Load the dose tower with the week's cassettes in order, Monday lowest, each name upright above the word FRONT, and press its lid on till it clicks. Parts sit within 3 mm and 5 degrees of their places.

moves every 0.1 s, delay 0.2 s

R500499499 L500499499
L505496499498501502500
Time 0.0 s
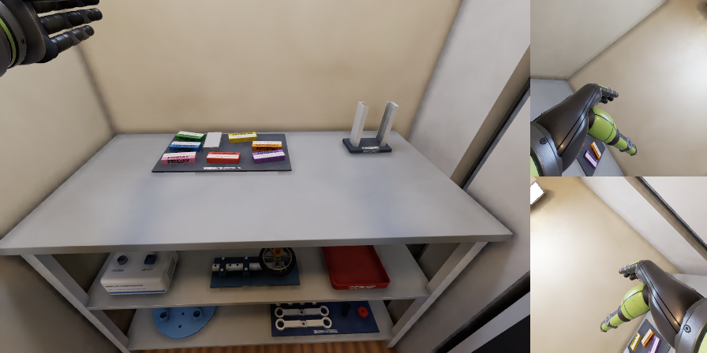C536 R545478340441494580581490558096t515488623i521606624m504606625r487607622l472604602e613528275 L455496334560490580580502440096t515512623i521394624m504394625r487393622l472396602e391551293 E502536

L512491499494503504500
L520487498491506507500
L526484498489507509500e520467508
L529482498487507510500e518459502
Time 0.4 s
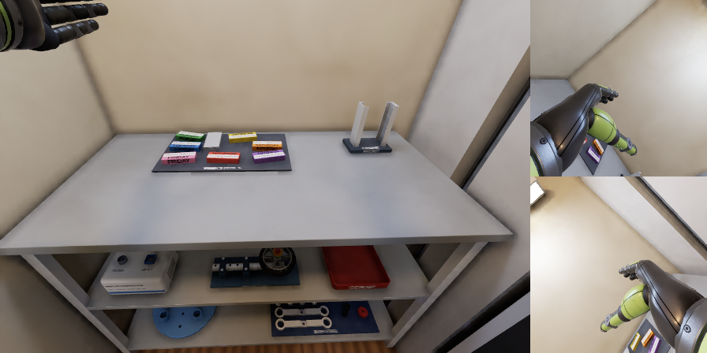C536 R545478340441495581581490558096t515488623i521606624m504606625r487607622l472604602e613528275 L458494334562497578578502438096t515512623i521394624m504394625r487393622l472396602e393548295 E502536

L529480498487508510500e516456496
L528480498487508510500e515457492
L528481498487508510500e517458489
L529481498487508510500e520459488
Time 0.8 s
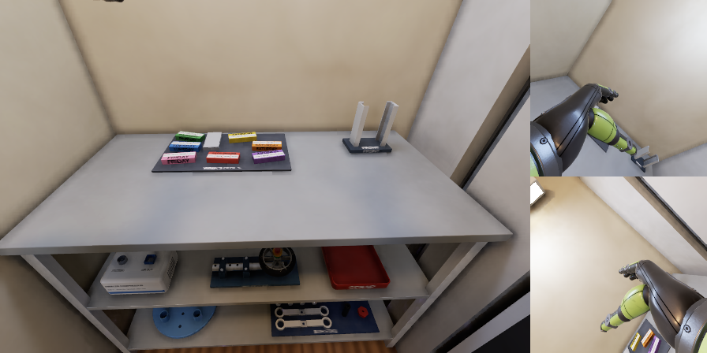C536 R545478340441494581581490558096t515488623i521606624m504606625r487607622l472604602e613528275 L471487333570522568570500429096t515512623i521394624m504394625r487393622l472396602e401531296 E502536

L529481499487508510500e523460487
L527482499487507510500e527466489
L525484499489507509500e529472491
L520487499491506507500e524478492
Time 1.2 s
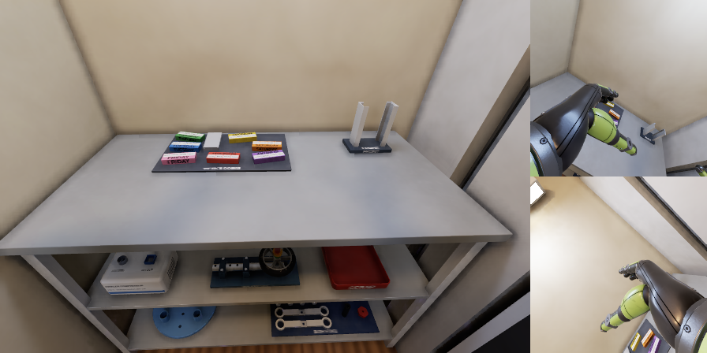C536 R545479340441494581581490558096t515488623i521606624m504606625r487607622l472604602e613528275 L484481333572546553561495421096t515512623i521394624m504394625r487393622l472396602e410513291 E502536

L514490499494504504500e518484493
L507494499497502502500e510491495
hold
L499499499500500500500
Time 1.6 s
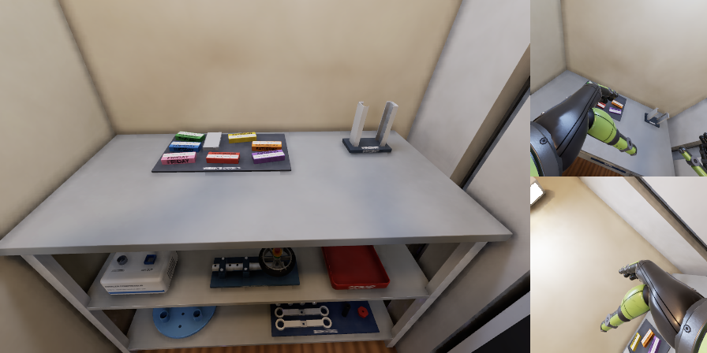C536 R545478340441494581581490558096t515488623i521606624m504606625r487607622l472604602e613528275 L492476332570558541556490417096t515512623i521394624m504394625r487393622l472396602e421503287 E502536

hold
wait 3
L498498499
hold
hold
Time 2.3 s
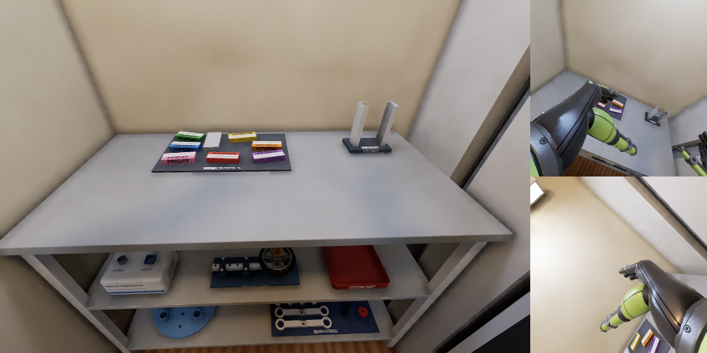C536 R545478340441494580581490558096t515488623i521606624m504606625r487607622l472604602e613528275 L493476332570559540556490417096t515512623i521394624m504394625r487393622l472396602e422502287 E502536

hold
R499497499 L499497499
R499493499e500493500 L499492499e500493500
R499486499e501487500 L500486498e499486500
R499480499e501481500 L500481498e499481500
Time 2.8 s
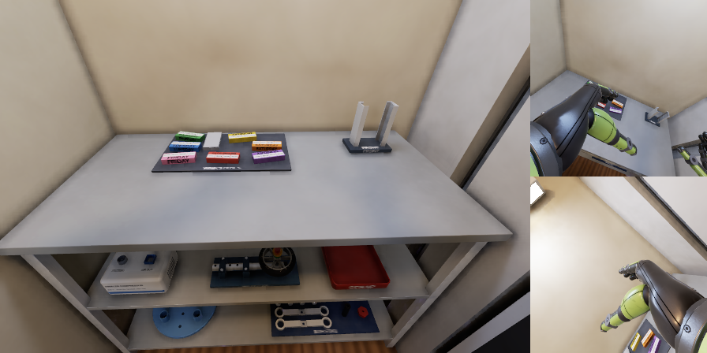C536 R545478340441494580581490558096t515488623i521606624m504606625r487607622l472604602e613528275 L492475332570559540556490417096t515512623i521394624m504394625r487393622l472396602e422502286 E502536

R499476499e499478500 L499477499e501479499
R499473499e498477500 L499473499e503477498
R499476499e499479500 L499476499e502479499
R500479498e500480500 L499479499e500480500
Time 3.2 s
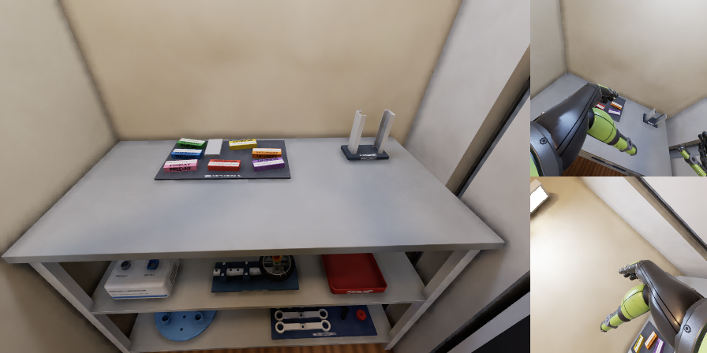C536 R545477340441494580581490558096t515488623i521606624m504606625r487607622l472604602e612529275 L493474332570559540556490417096t515512623i521394624m504394625r487393622l472396602e422502286 E502536

R500480499e500481500 L499480499e499481501
R499479499e500480500 L499479499e500480501
R499479499e500480500 L499479499e500480500
R499479499e500480500 L499479499e500480500
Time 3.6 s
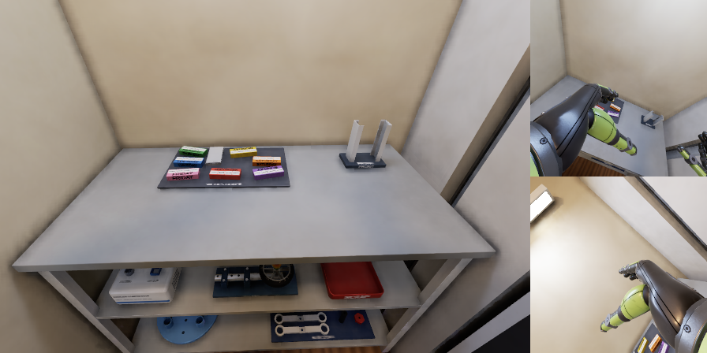C536 R545477340441494580581490558096t515488623i521606624m504606625r487607622l472604602e612527276 L493474332570559540556490417096t515512623i521394624m504394625r487393622l472396602e423501286 E502536

R499479499e500480500 L499480499e499480500
R499479498e500480500 L499479499e499480500
R499479498e500480500 L498479499e499480501
R499478499e500479500 L499478498e500479500
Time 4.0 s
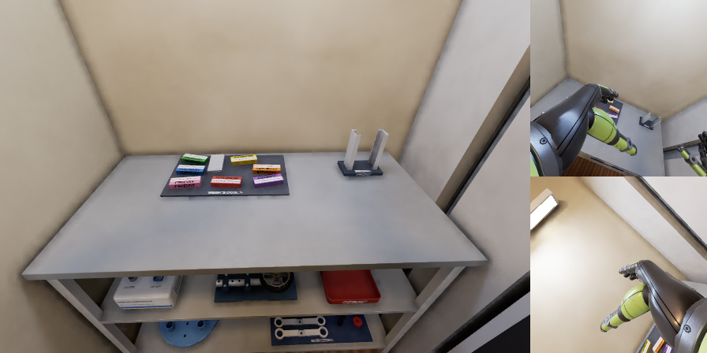C536 R545477340441495580581490558096t515488623i521606624m504606625r487607622l472604602e612528276 L493474332570559540556490417096t515512623i521394624m504394625r487393622l472396602e423502286 E502536

R499479499e500479500 L499479498e499480500
R499483498e502482499 L499483498e497482502
R499489498e502488499 L499490498e496488502
L499496499
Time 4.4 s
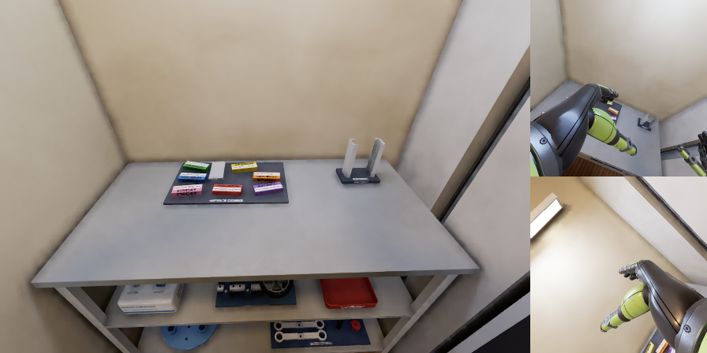C536 R545477340441494580581490558096t515488623i521606624m504606625r487607622l472604602e612529275 L493474332570559540556490417096t515512623i521394624m504394625r487393622l472396602e423502286 E502536

hold
L499498498
hold
hold
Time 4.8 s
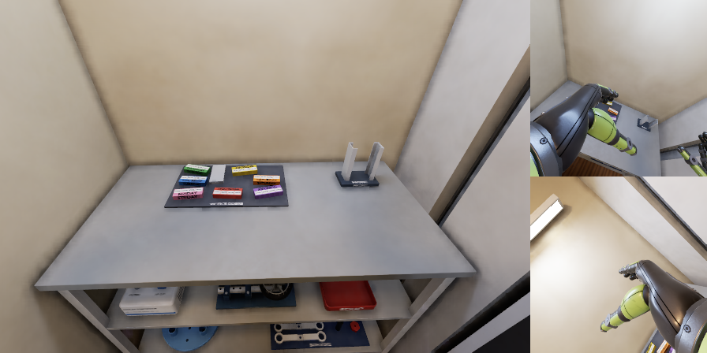C536 R545479340441495581581490558096t515488623i521606624m504606625r487607622l472604602e613528275 L492476332570559540556490417096t515512623i521394624m504394625r487393622l472396602e422502286 E502536

B500500501
B501500505
B502499513
B503498521
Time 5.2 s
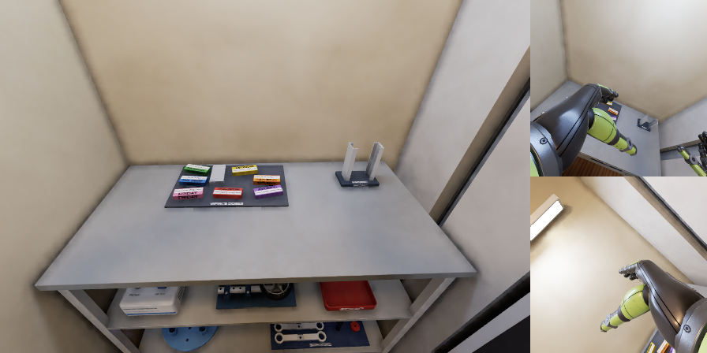C536 R545478340441494581581490558096t515488623i521606624m504606625r487607622l472604602e613528275 L492476332570559540556490417096t515512623i521394624m504394625r487393622l472396602e422502286 E502536

B505498529
B506498537
B507497544
B508497551
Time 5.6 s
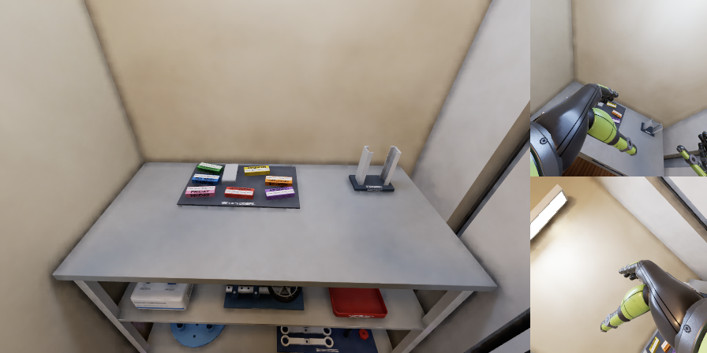C536 R545478340441494580581490558096t515488623i521606624m504606625r487607622l472604602e612528275 L492476332570559540556490417096t515512623i521394624m504394625r487393622l472396602e422502286 E502536

B510497557
B510496562
B511496567
B512496572
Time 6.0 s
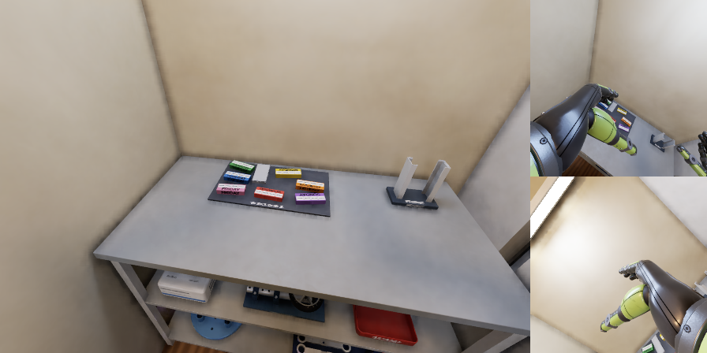C536 R545478340441494580581490558096t515488623i521606624m504606625r487607622l472604602e614528272 L492476332570559540556490417096t515512623i521394624m504394625r487393622l472396602e423502288 E502536

B513496575
B513496578
B513495580
B513495581
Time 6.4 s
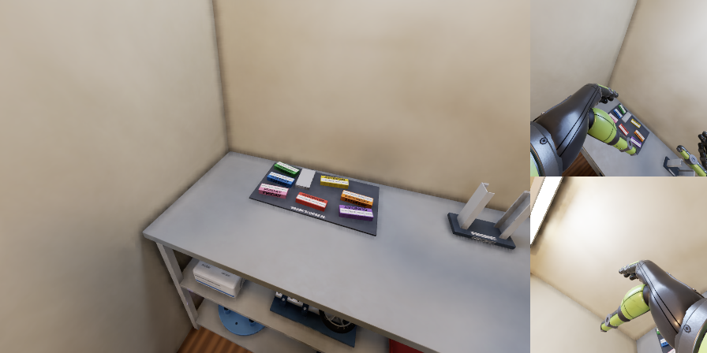C536 R545478340441494580581490558096t515488623i521606624m504606625r487607622l472604602e614528271 L492476332570559540556490417096t515512623i521394624m504394625r487393622l472396602e423502288 E502536

B513496581
B513496581
B513495579
B513495578
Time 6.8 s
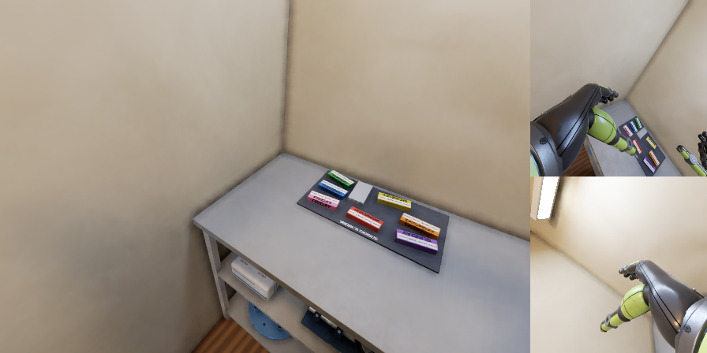C536 R545478340441494580581490558096t515488623i521606624m504606625r487607622l472604602e614528271 L492476331570559540556490417096t515512623i521394624m504394625r487393622l472396602e423502288 E502536

B513496575
B512496571
B511496567
B510496562
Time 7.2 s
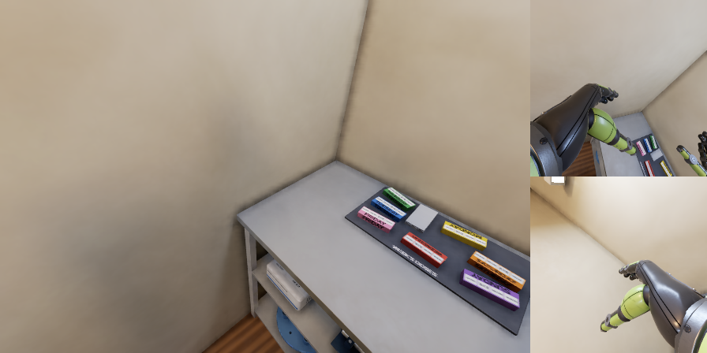C536 R545478340441494580581490558096t515488623i521606624m504606625r487607622l472604602e614528271 L492476331570559540556490417096t515512623i521394624m504394625r487393622l472396602e423502287 E502536

B509497556
B508497550
B507497542
B505498535
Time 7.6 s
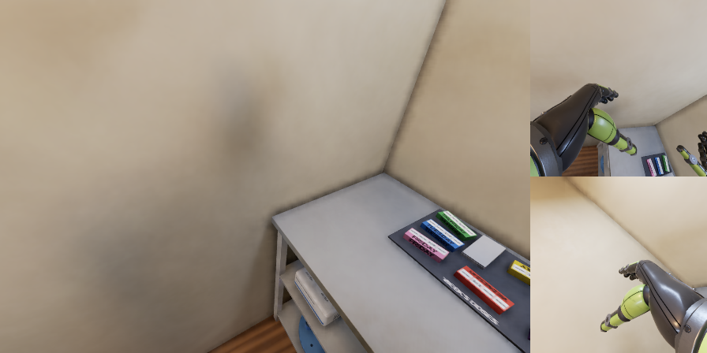C536 R545478340441494580581490558096t515488623i521606624m504606625r487607622l472604602e613528275 L492476331570559540556490417096t515512623i521394624m504394625r487393622l472396602e422501286 E502536

B504499528
B503499520
B502499512
hold
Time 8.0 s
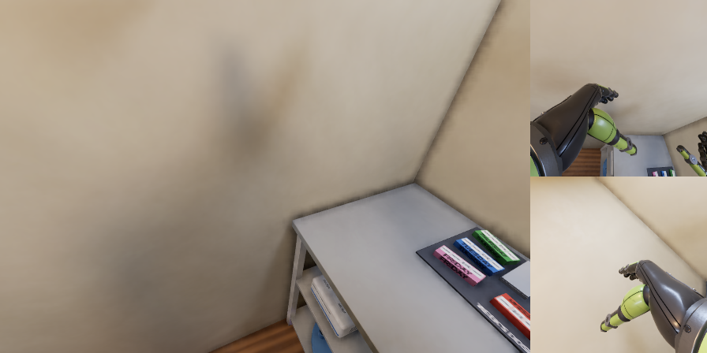C536 R545478340441494580581490558096t515488623i521606624m504606625r487607622l472604602e613528275 L492476331570559540556490417096t515512623i521394624m504394625r487393622l472396602e422501286 E502536

hold
hold
hold
R499499499
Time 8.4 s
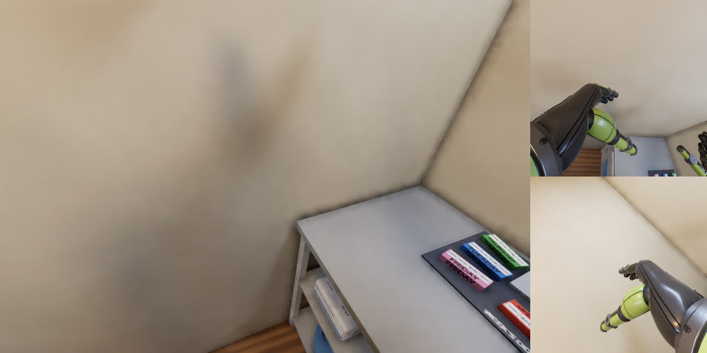C536 R545478340441494580581490558096t515488623i521606624m504606625r487607622l472604602e613528275 L492476331570559540556490417096t515512623i521394624m504394625r487393622l472396602e422501286 E502536

hold
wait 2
E498500
E484499
E459499
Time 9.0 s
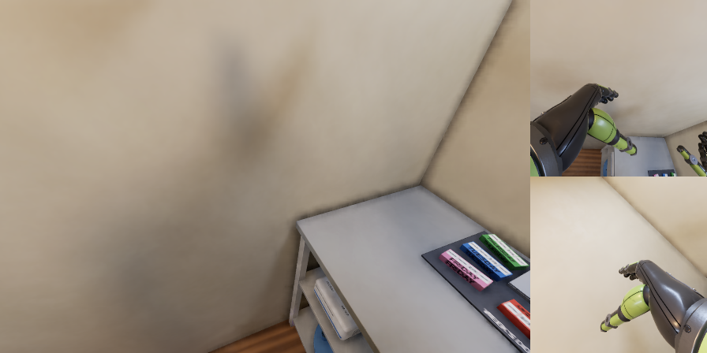C536 R545478340441494580581490558096t515488623i521606624m504606625r487607622l472604602e613528275 L492476332570559540556490417096t515512623i521394624m504394625r487393622l472396602e422502286 E502536

E427498
E397497
E372495
E355495
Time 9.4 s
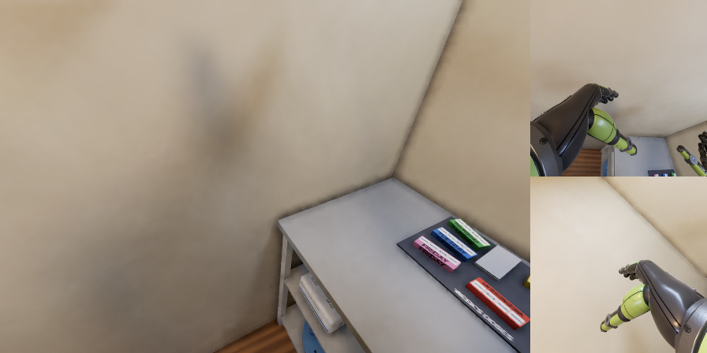C536 R528478345430494571571490570096t515488623i521606624m504606625r487607622l472604602e605528291 L477476329563559550567490426096t515512623i521394624m504394625r487393622l472396602e414502274 E494536

E347494
E348495
E359495
E379496
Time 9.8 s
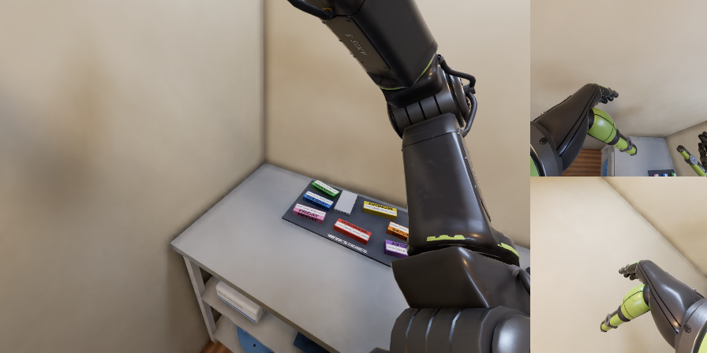C535 R457479341402494519520490598096t515488623i521606624m504606625r487607622l472604602e551529339 L424476299524559577597490477096t515512623i521394624m504394625r487393622l472396602e403502218 E459535

E406497
E440498
hold
hold
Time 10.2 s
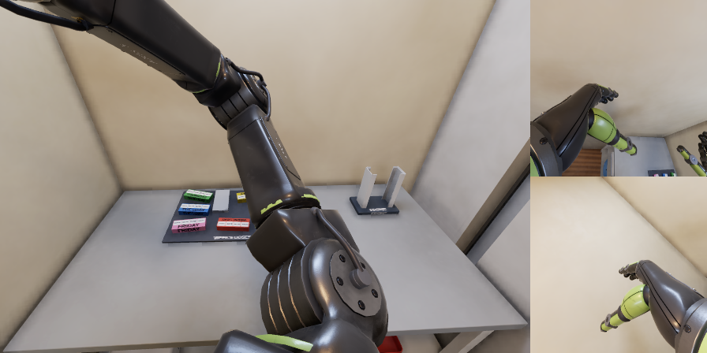C534 R403479300407494464464490593096t515488623i521606624m504606625r487607622l472604602e483529349 L398477248479559578594490532096t515512623i521394624m504394625r487393622l472396602e424502167 E427534

hold
hold
hold
hold
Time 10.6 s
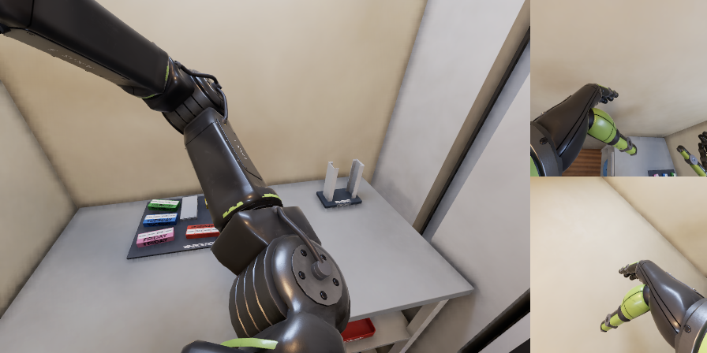C534 R396479290411494454455490589096t515488623i521606624m504606625r487607622l472604602e470529347 L396477237471559575590490542096t515512623i521394624m504394625r487393622l472396602e430503160 E421533

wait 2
Ri501500500r500489501l500498501
Ri502500500m501500500r500458494l502476507
Ri502500500m502500500r502437467l506446496
Rr503451448l507440468
Rl505464455
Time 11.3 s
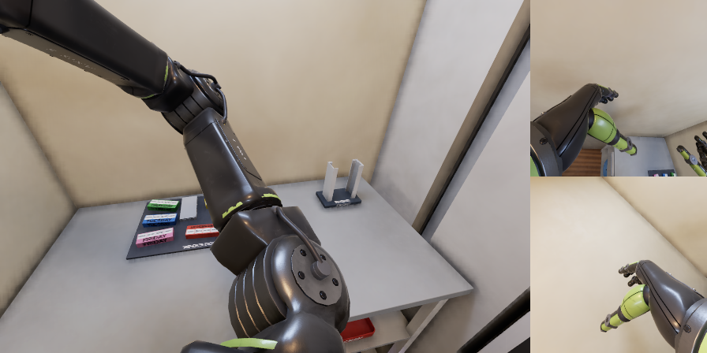C534 R396479290411494454455490589096t515488623i523605624m505606625r488560612l475574609e470529347 L396477237471559575590490542096t515512623i521394624m504394625r487393622l472396602e430503160 E421533

Rl501491466
Rl500501485
Rr500501495
Rl500500497
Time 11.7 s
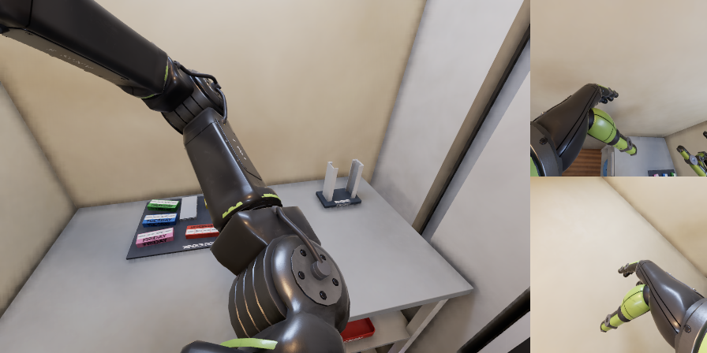C534 R396479290411494454455490589096t515488623i523606624m506606625r490539571l479538563e470529347 L396477237471559575590490542096t515512623i521394624m504394625r487393622l472396602e430503160 E421533

R500501497499499499500
R499503495498497499500
R499505493497494498500
R498508491496492497500
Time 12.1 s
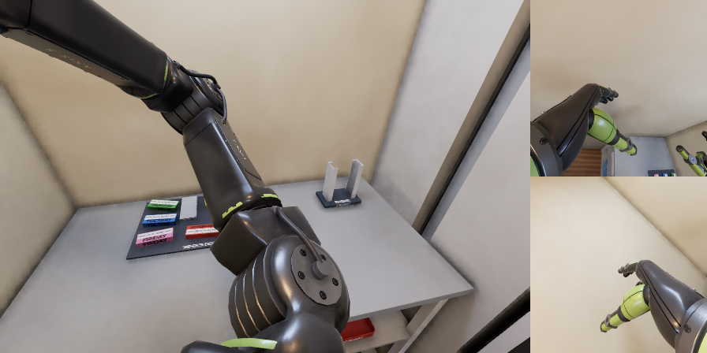C534 R396480289412495452453492588096t515488623i523606624m506606625r490540566l478539559e470530347 L396477237471559575590490542096t515512623i521394624m504394625r487393622l472396602e430503160 E421533

R497511489495490496500
R498512487493488495500e495514503
R499513485491486494500e494516503
R500514483490484494500e496517504
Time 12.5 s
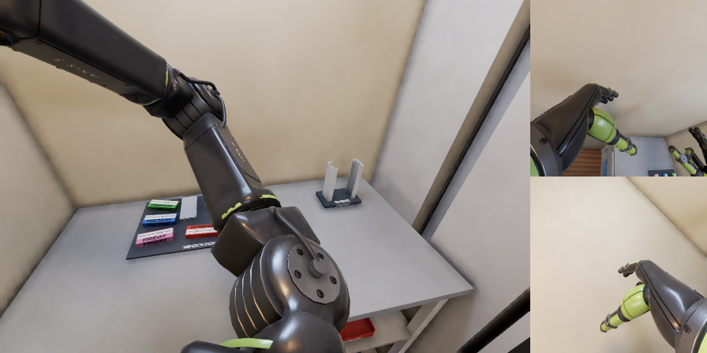C534 R395484285419495442442500581096t515488623i523606624m506606625r490540566l478539559e470532348 L396477237471559575590490542096t515512623i521394624m504394625r487393622l472396602e430503160 E421533

R503514483488482494500e497519504
R506513483486481493500e498521505
R508511483484480493500e498522504
R511508484481479493500e498525504
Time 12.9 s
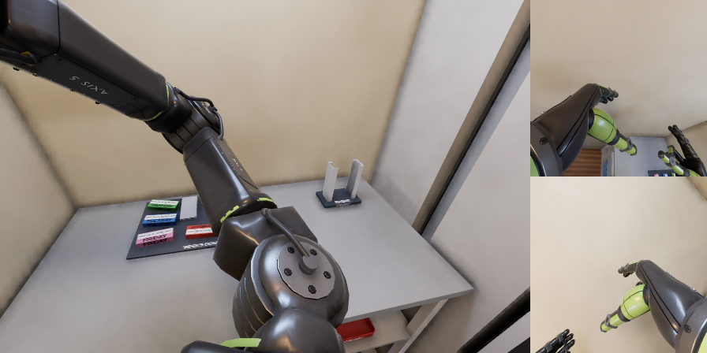C534 R396491277435490424424519562096t515488623i523606624m506606625r490540566l478539559e467540349 L396477237471559575590490542096t515512623i521394624m504394625r487393622l472396602e430503160 E421533

R514505487479478493500e500528505
R517502491476478493500e504526505
R519498497474478492500e505528505
R520493503472478492500
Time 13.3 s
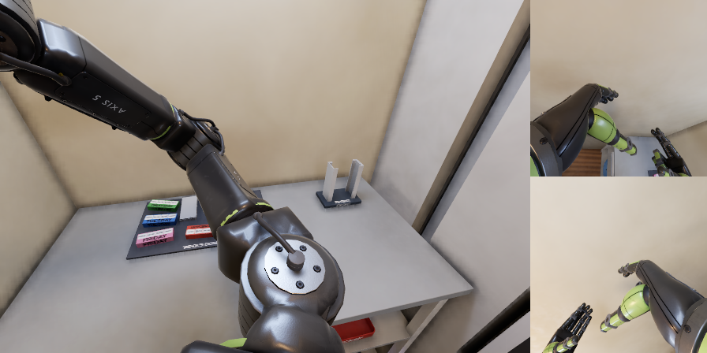C534 R401494271460471413413542526096t515488623i523606624m506606625r490540566l478539559e467550351 L396477237471559575590490542096t515512623i521394624m504394625r487393622l472396602e430503160 E421533

R520489510469479493500
R520486518467480493500
R519484527465481492500
R517484536464482492500e515531503
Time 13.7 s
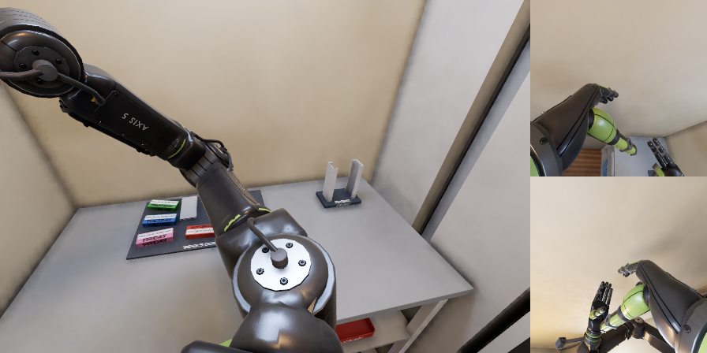C534 R411489274481437425418553476096t515488623i523606624m506606625r490540566l478539559e470563353 L396477237471559575590490542096t515512623i521394624m504394625r487393622l472396602e430503160 E421533

R514485545462484492500e517528502
R511488554460486491500e519527501
R507493561459487490500e520526500
R502499568458488489500e522524500
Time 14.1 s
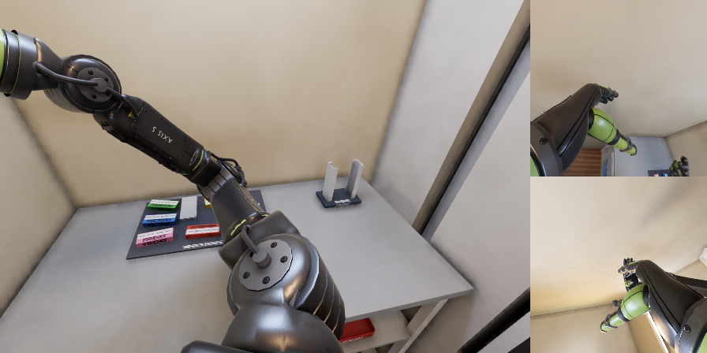C534 R417482294485407467437535431096t515488623i523606624m506606625r490540566l478539559e476575354 L396477237471559575590490542096t515512623i521394624m504394625r487393622l472396602e430503160 E421533

R498506572457489488500
R495515574456490488500
R494524575454491488500e525517499
R494532574454492488500e526514499
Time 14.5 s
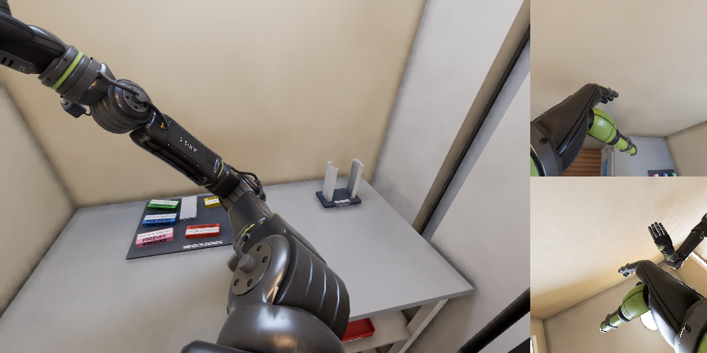C534 R417483327469408525454492412096t515488623i523606624m506606625r490540566l478539559e487585355 L396477237471559575590490542096t515512623i521394624m504394625r487393622l472396602e430503160 E421533

R494540570455493488500e527510499
R497546564456495488500e527507499
R500551558457496488500e527504499
R502555550458497489500e527501500
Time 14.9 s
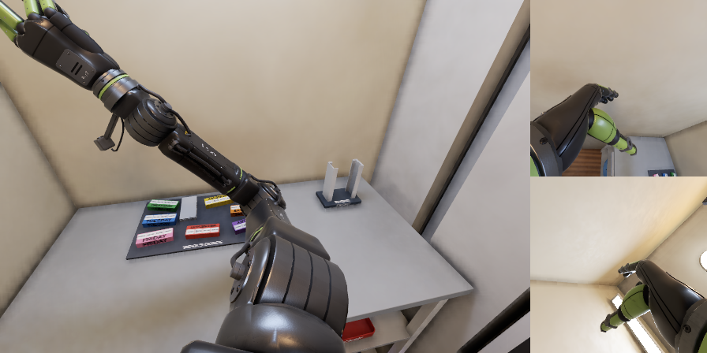C534 R413500361449450570458443429096t515488623i523606624m506606625r490540566l478539559e499591354 L396477236471559575590490542096t515512623i521394624m504394625r487393622l472396602e430503159 E421533

R505556541459499490500e524499500
R508556533461501490500e523497500
R510555525464502490500e522495500
R512553518466503490500e520494500
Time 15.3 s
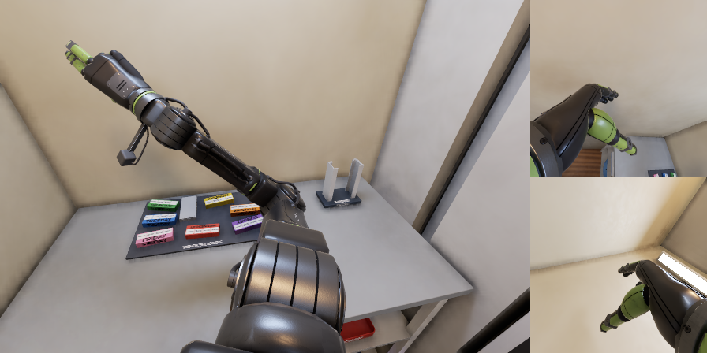C534 R414527383442509581449419473096t515488623i523606624m506606625r490540566l478539559e511592354 L396477236471559575590490542096t515512623i521394624m504394625r487393622l472396602e430503159 E421533

R514549512468503490500e518493500
R516546506471504490500e517492500
R517542502473504490500e515491500
R517537498475504490500e513489501
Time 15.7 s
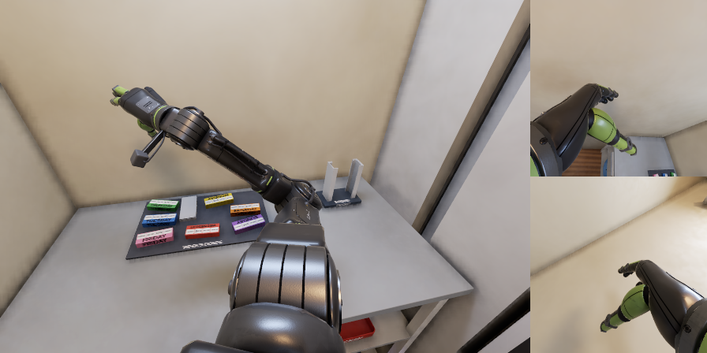C534 R420553390450556566437424516096t515488623i523606624m506606625r490540566l478539559e520590354 L396476236471559575590490542096t515512623i521394624m504394625r487393622l472396602e430503159 E421533

R517532495478505491500e512490501
R516529493480505491500e510490501
R515524491482504492500e508492500
R514520491485503492500e507493500
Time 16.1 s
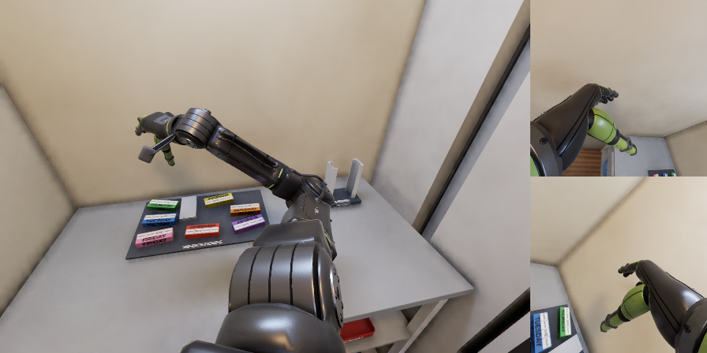C534 R428571389464582544430445545096t515488623i523606624m506606625r490540566l478539559e526586354 L396476236471559575590490542096t515512623i521394624m504394625r487393622l472396602e430503159 E421533

R513517491487503493500e507494500
R511513492489503494500e505494501
R509509493492502495500e504495501
R507507494494502496500e504497500
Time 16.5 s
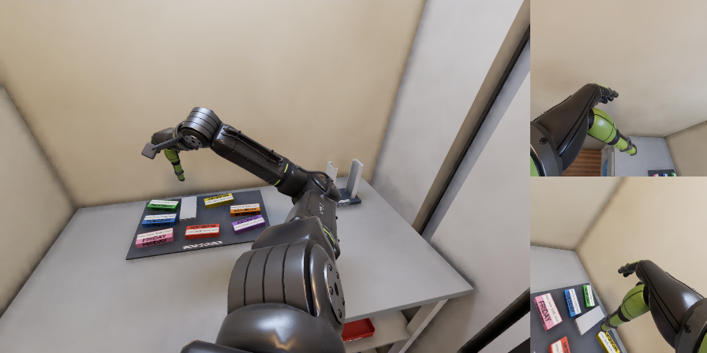C534 R435581384476594524427466560096t515488623i523606624m506606625r490540566l478539559e530583354 L396477236471559575590490542096t515512623i521394624m504394625r487393622l472396602e430503159 E421533

R505504495495501497500e502497500
R503502497
hold
hold
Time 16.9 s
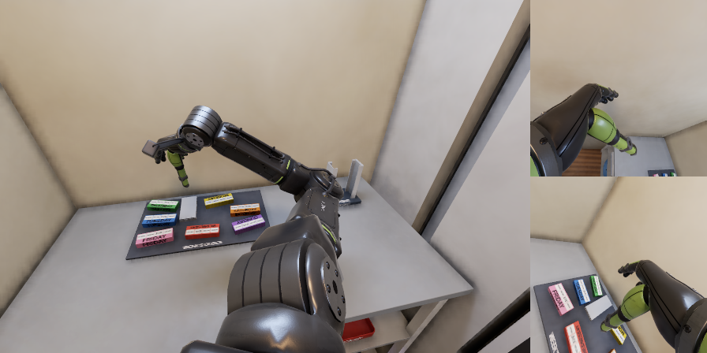C534 R437584382480596517427474563096t515488623i523606624m506606625r490540566l478539559e531582354 L396477236471559575590490542096t515512623i521394624m504394625r487393622l472396602e430503159 E421533

hold
hold
R500498498
R501497497
R501497498
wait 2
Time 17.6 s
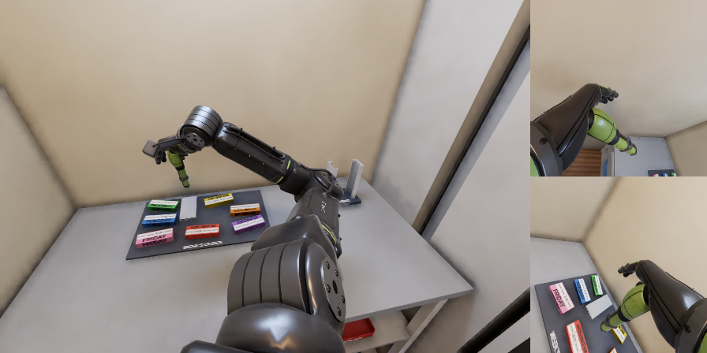C534 R437584382480597517427474563096t515488623i523606624m506606625r490540566l478539559e531582353 L396477236471559575590490542096t515512623i521394624m504394625r487393622l472396602e430503159 E421533

R503503509499504500500t500511501i500485501m500488500
R506508520498509500500
R510514529497512499500t500513501i500488500m500488500
R512520535497514499500t500512500i501491500m500488500
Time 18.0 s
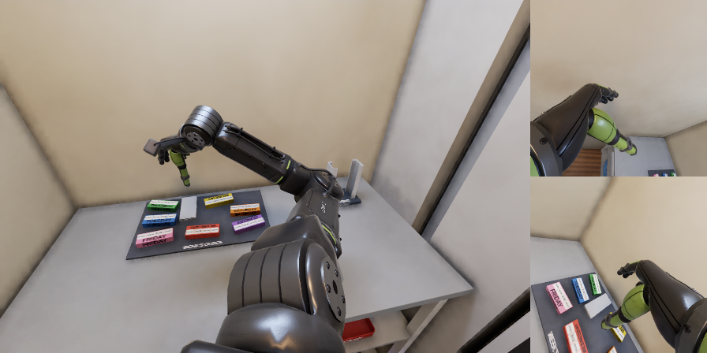C534 R438585385481597517430475567088t515494624i523596626m506599625r490540566l478539559e531582354 L396477236471559575590490542096t515512623i521394624m504394625r487393622l472396602e430503159 E421533

R514525537497517498500t500511500i501495500m500490500
R516529536497517497500t500504500i500496500m500495500e502498500
R516532532496517497500i500499500e501496501
R516536528496516496500t500507500i499495500m500496500r500500499l501501499e498497502
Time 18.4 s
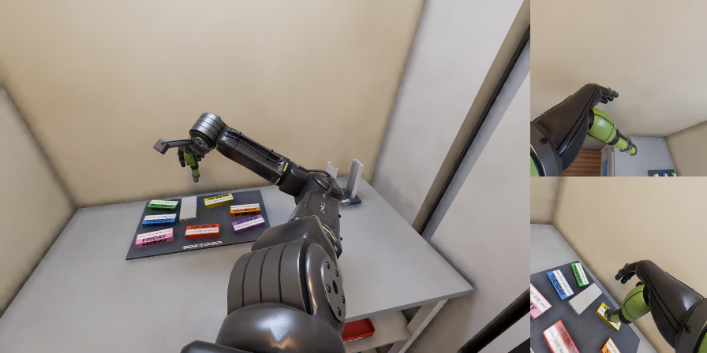C534 R444595401487598515446480582061t515509624i524585625m506585625r490540566l478539559e531583353 L396477236471559575590490542096t515512623i521394624m504394625r487393622l472396602e430503159 E421533

R512541521497512496500t500502500i500499500m500499500r500501500l501500500e498500501
R508544513499508497500t500509499i500495499m500495499r500500499e501503499
R505540506500504499500t500498500i500501500m501501500r500500501l500500501e503505497
R503533501i500502500e503506497
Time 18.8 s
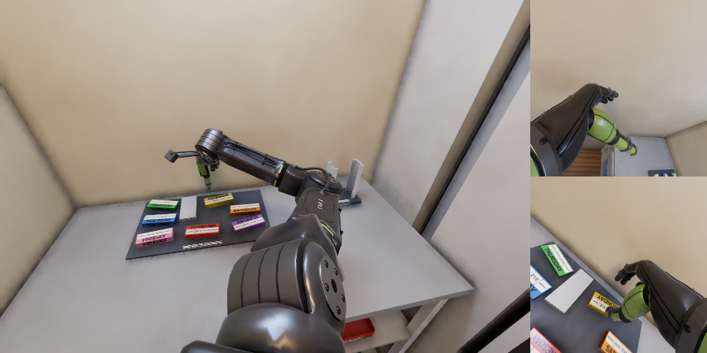C534 R450613412495599511464488592055t515512625i524582625m506583625r490540566l479539559e531582353 L396476236471559575590490542096t515512623i521394624m504394625r487393622l472396602e430503159 E421533

R501522499
R500514498
hold
hold
